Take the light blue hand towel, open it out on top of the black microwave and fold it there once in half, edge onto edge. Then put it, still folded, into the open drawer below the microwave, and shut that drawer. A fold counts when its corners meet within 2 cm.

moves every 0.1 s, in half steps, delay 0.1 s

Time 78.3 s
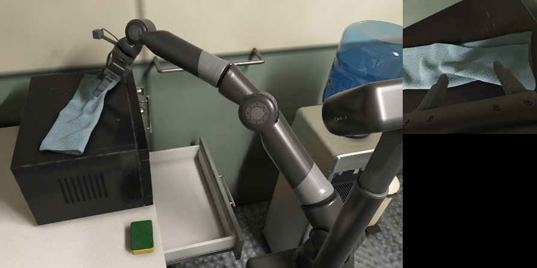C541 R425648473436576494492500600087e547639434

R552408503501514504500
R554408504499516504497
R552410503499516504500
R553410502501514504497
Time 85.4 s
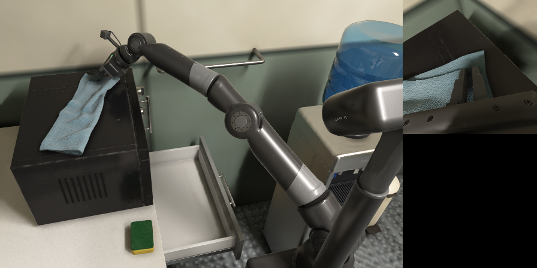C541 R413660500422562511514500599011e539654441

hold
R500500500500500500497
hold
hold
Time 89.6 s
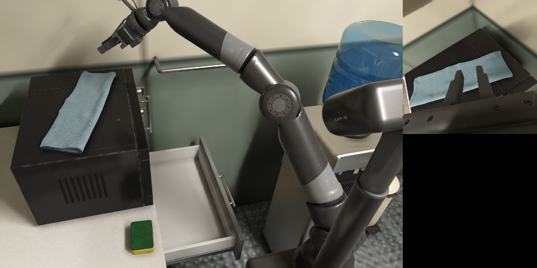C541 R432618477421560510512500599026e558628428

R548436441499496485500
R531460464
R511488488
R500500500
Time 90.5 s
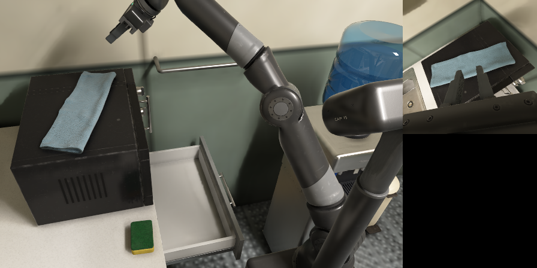C541 R442605465426567507510500600026e556625422

R464556439500496492506
R458568423500496490500
R461566426498496489509
R460566423498496489500e493498484
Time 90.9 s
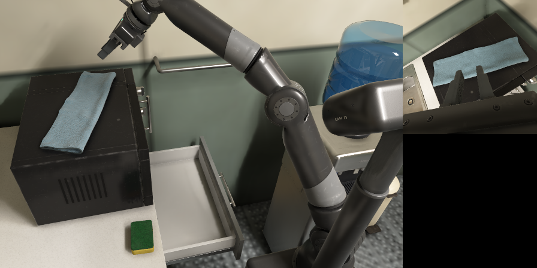C541 R437613457429570506508500600026e558622418

R459566425500496490503
R457566425500494490500
R459566425500494492503
R459566425498496491500
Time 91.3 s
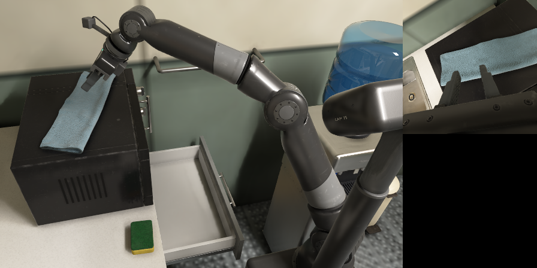C541 R427630439435576503504499600038e555622415

R459566427498496489503e464510467
R458570431500496490500e460512460
R461570438500496492500e464512461
R464574461e470514477
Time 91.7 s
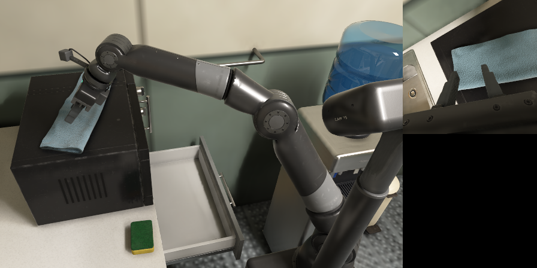C541 R418644423441581501501500600044e548624408

R467574482500498498500e477514493
R476558497e485512501
R486534499e492506500
R494512501
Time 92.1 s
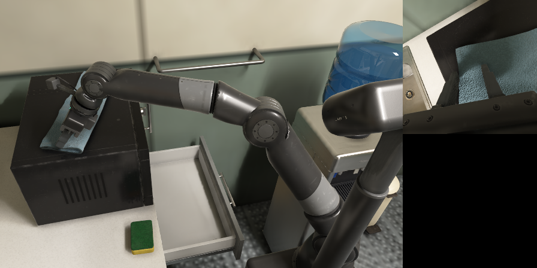C541 R411660418443582500500500600044e543627405

hold
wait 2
R500502500500500500495
hold
hold
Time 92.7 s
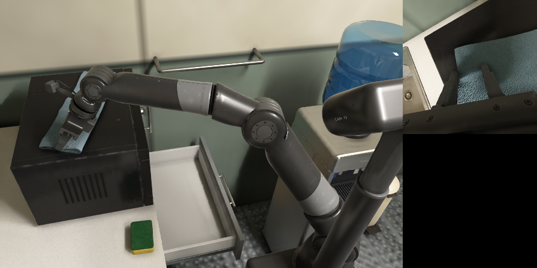C541 R410661418443582500500500600043e542628405

R500502500500500500495
hold
R500502500498500500495
hold
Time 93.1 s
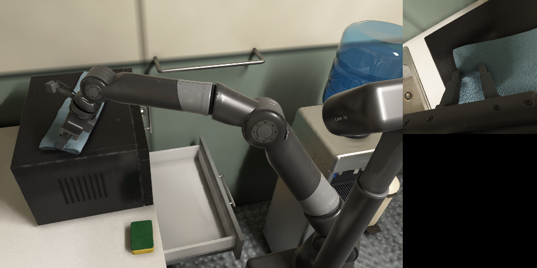C541 R410661418442582500499500600031e542628405

R500502500500500500495
hold
R500502500500500500495
hold
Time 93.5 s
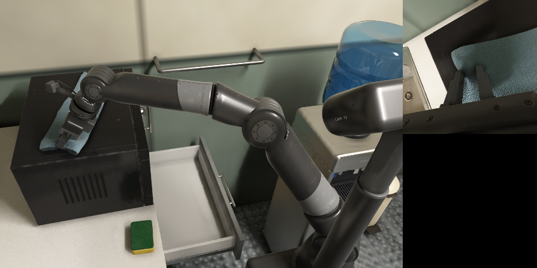C541 R410661418442582500499500600021e543628405

R500502500500500498495
hold
R500504500500500500495
hold
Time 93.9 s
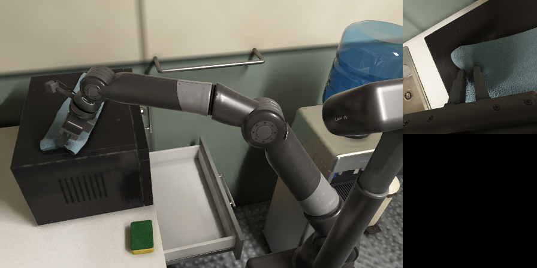C541 R410661418443582500499500600012e542628405

R500502500498500500497
hold
R500504502500500498497
hold
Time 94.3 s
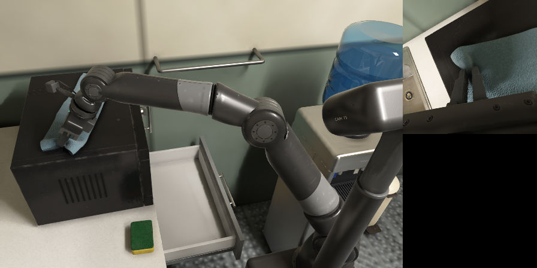C541 R410661418442582500499500600009e542628405

hold
hold
R502504500500500500497
hold
hold
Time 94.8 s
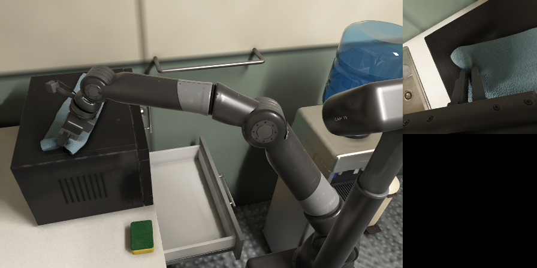C541 R410661418442582500499500600009e542628405

hold
R499468506499498504500
R500434510498498508500
R503414515500496510500
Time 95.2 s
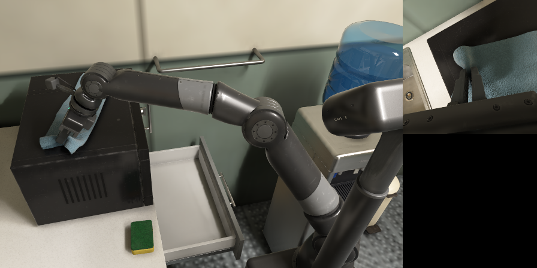C541 R410656419441581499499500600009e543627405

R504414517499496512500
R505408526498496516500
R507404532500496520500
R510400539499496522500
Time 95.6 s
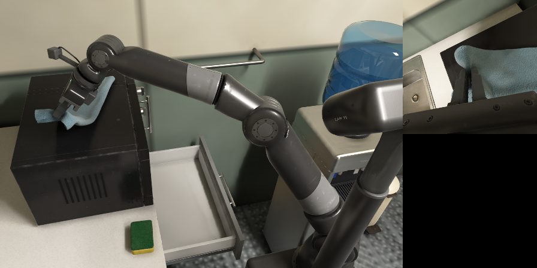C541 R411637423433574497496500600009e543628407

R511398541499496524500
R517400545499496524500
R525404544499496522500
R539410546498496520500
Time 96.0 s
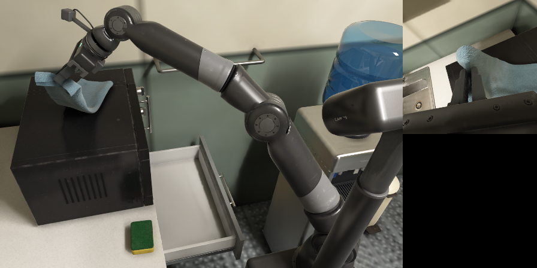C541 R414616432421561494493500600009e545627410

R552418544498496518500
R563422547498496516500
R566426545498496516500
R567426548498496516500
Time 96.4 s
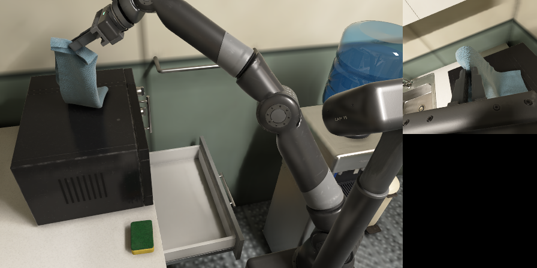C541 R424600441415552492491500600009e553624415

R568426546498494516500
R570432544498494516500
R573440539497496514500
R583460524500496502500
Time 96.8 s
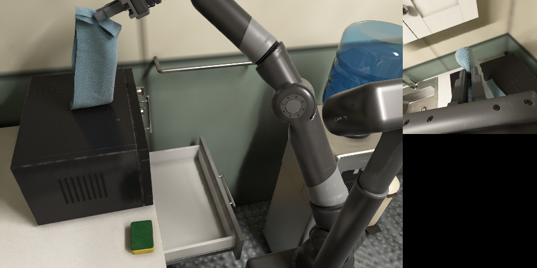C541 R441583452409540488487500599009e563621419

R592482512503496488500
R602502500505496479500e560474489
R610516494504498472500e568470478
R613522490505498470500
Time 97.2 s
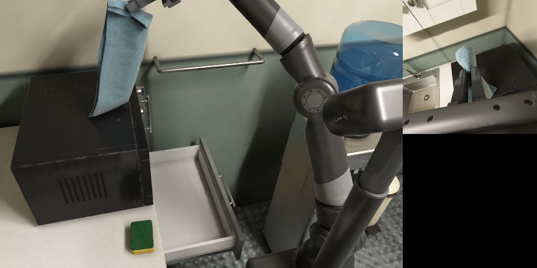C541 R461581454414549487484500599009e575615419

R609524487504496472500
R599536487504496474500
R587552485503496476500
R570572481502498482500
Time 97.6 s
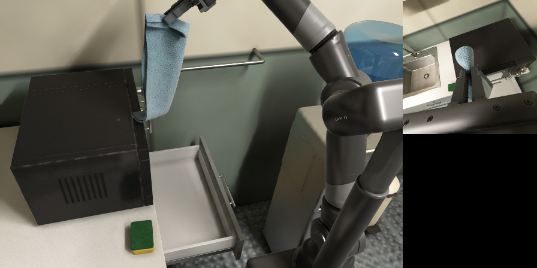C541 R483587451425565487482500598009e589609409

R554586477501498486500
R544596475503498488500
R542600477502498490500
R543600473502496490500
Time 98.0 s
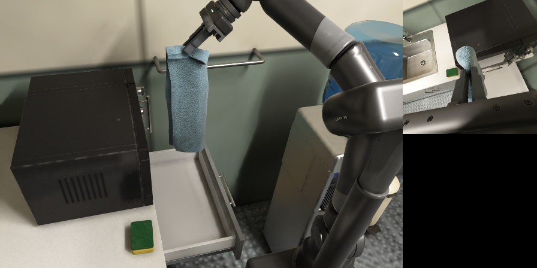C541 R495607447431572487481500598009e598604389

R543600475503496488500
R540598476503498488500
R538598478503498488500
R531596478500498490500
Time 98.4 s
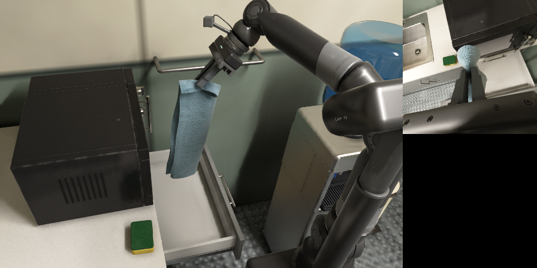C541 R503628441437576487480500598009e599604372

R523594479500498492500
R512592482502500492500
R505590485
R502588484501500494500
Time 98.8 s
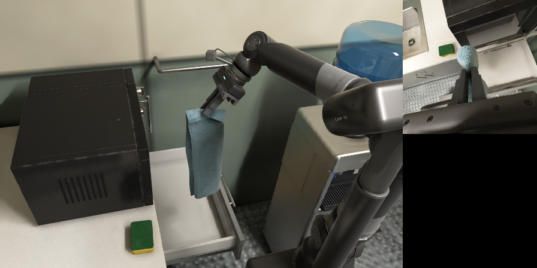C541 R507646438441580487479500598009e600605363

R502588484501500494500
R502588484501500494500
R503588486501500494500
R501588486501498494500
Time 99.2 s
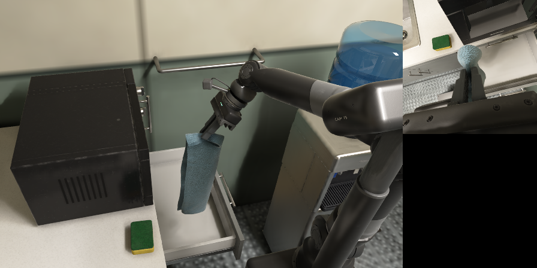C541 R508668434444582488479500598009e601605362

R501590486501500494500
R502590484501500494500
R503582486
R502550492
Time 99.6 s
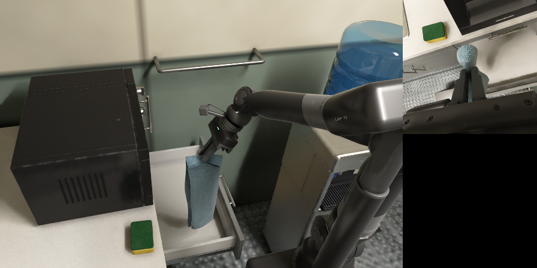C541 R508688431448584488479500598009e600605365

R501518496500500498500
R500500498
hold
hold
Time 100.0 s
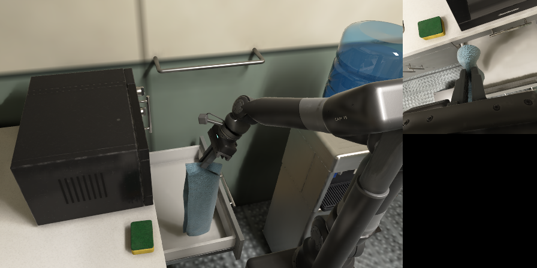C541 R508692430448585489479500598009e600604367

hold
hold
hold
hold
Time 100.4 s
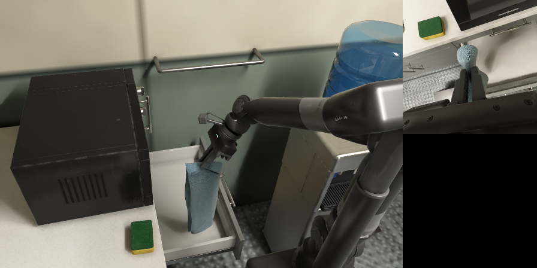C541 R508692430448585489479500598009e600604367

hold
hold
R500528500500500498500
R500556500501500496500
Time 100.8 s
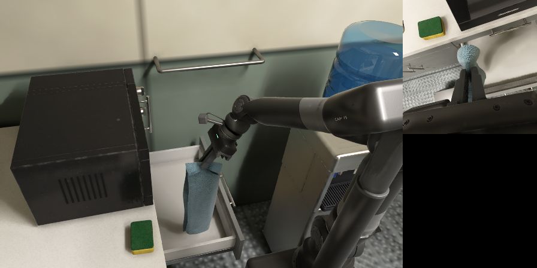C541 R508692430448585489479500598009e600604367

R499568504501500496500
R497564512501500496500
R494562525
R492558535
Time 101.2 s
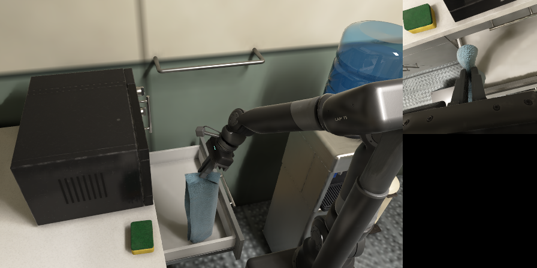C541 R508707432451586489479500598009e599604377

R490556545
R487556550
R486558554e490520608
R487558557
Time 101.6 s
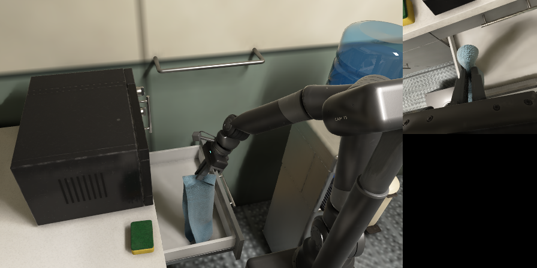C541 R505719441451586489479501598009e596605397

R487560561
R485562560
R484562562
R486562562
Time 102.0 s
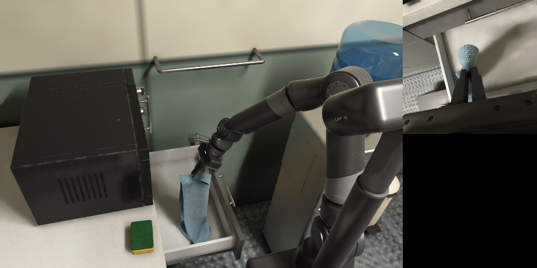C541 R502733454451586489479501598009e593612419

R486562562
R486562562
R484562562502500498500
R484562562
